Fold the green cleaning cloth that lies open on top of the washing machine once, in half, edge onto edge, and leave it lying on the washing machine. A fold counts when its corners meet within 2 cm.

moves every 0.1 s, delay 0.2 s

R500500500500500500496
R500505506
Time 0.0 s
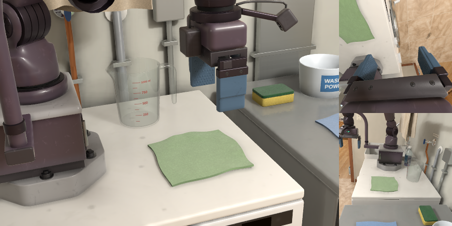C524 R514562404500600500530500405094e459472435

R500514515500499500490
R500524524501499500500
R499532532501499501492
R499537537501499501500
R499538537502499500493
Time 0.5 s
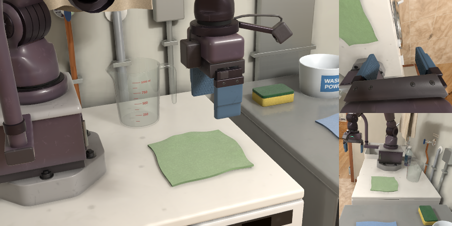C524 R514568411500600501531501405083e461473436

R499538535502499500500
R500539534501498500494
R500541533501498501500
R499542531502499501500
R499541526
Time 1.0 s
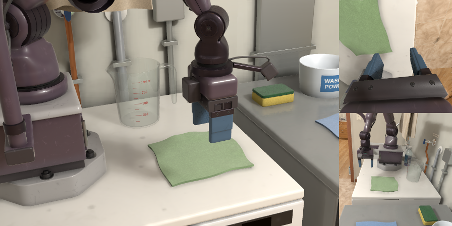C524 R514592432499600503534503406062e473479438

R499538520501499500500
R500530513
R500522507
R500514503
hold
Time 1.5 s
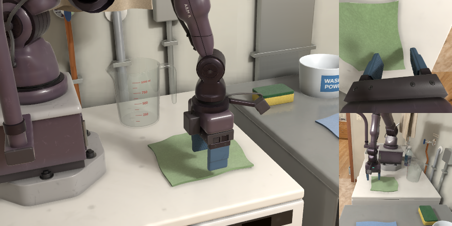C524 R514612444498600505535505406062e488492441

hold
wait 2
R500500500
R500502501
R500504502
R500505502
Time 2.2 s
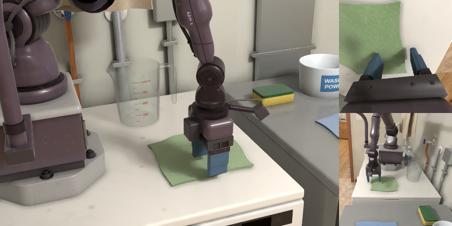C524 R514614444498600505535505406062e491495441

R500506501
R500506500
R500505500
R500505500
R500506500
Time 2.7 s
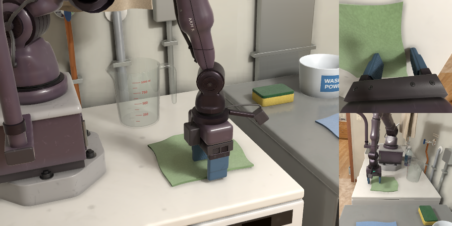C524 R514617445498600505535505406062e492497442

R501506499
R500500500
hold
R500501500
hold
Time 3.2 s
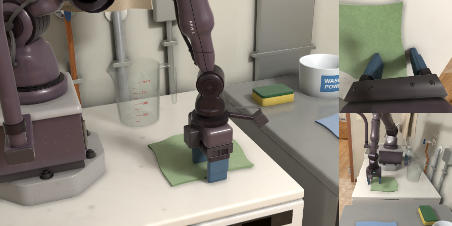C524 R514618445498600505535505406062e493498442

hold
hold
R500501502
R499502504500500500488
R497502506
R497502507500500500483
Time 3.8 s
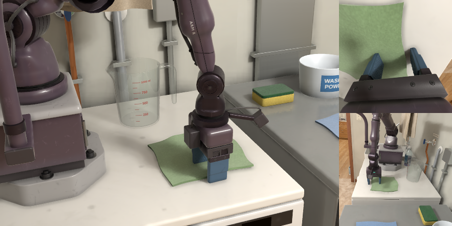C524 R514619445498600505535505406062e493498442

R497502507
R497502506499500500490
R496502507499500500490
R497502506500500500490
R497502506500500500490
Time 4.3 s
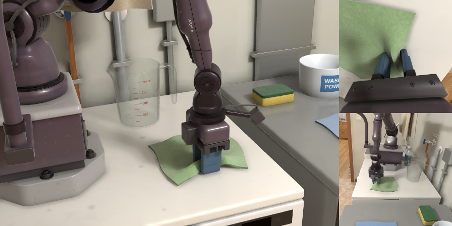C524 R513619449498600505535505406028e493498444

R498503505500500500491
R497503505500500500491
R498503504
R498503503
hold
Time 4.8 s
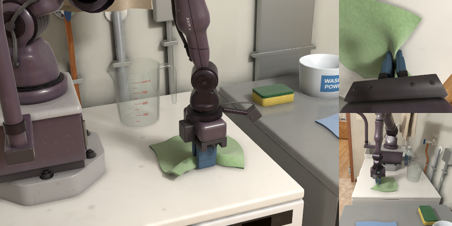C524 R512618451499600505534505406009e493497446

hold
hold
R498491502499499500500
R497478504
R497472507498500500500
R496472512
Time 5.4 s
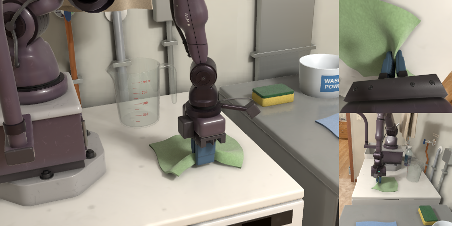C524 R511615452499600504535504407008e492496447

R493477519499500499500
R491485522499500499500
R494493514499500500500
R498498505
hold
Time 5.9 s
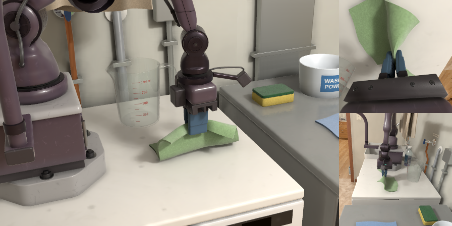C524 R508603461500600502535502406008e482485456

hold
hold
hold
hold
hold
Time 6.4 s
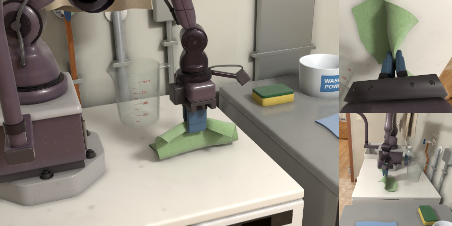C524 R508603461499600502535502406008e482484457

hold
hold
hold
hold
hold
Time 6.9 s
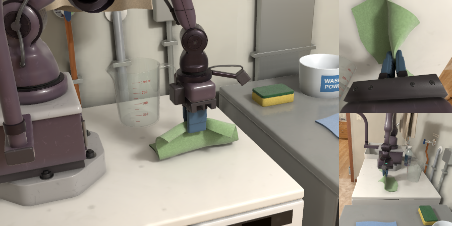C524 R508603461499600502535502406008e482485457

R499506507499501500500
R498512515498501499500
R499518515499501499500
R499522511
R499519507
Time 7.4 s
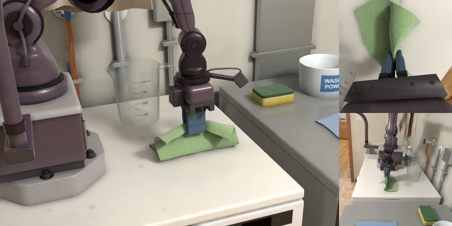C524 R508607465500600500534500406008e483486461

R500512504500500500500
R500506501
hold
hold
hold
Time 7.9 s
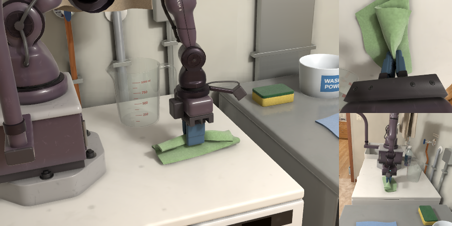C524 R508614468500600500533500406008e489493464

hold
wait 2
R499500502500500500507
R499500503500500500519
R498500505
R497500508501500500514
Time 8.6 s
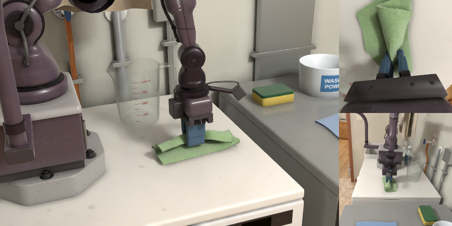C524 R507614468500600500533500406024e489493465

R496500511
R495499513502500501516
R495497515503500502500
R495494516503500501509
R495488515503500501500
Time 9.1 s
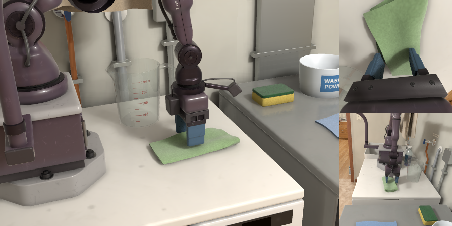C524 R505614474499600503533503406057e488493467

R495480512503500501504
R495470506502500501500
R495461499
R496457490498500500500
R496457481497500499500
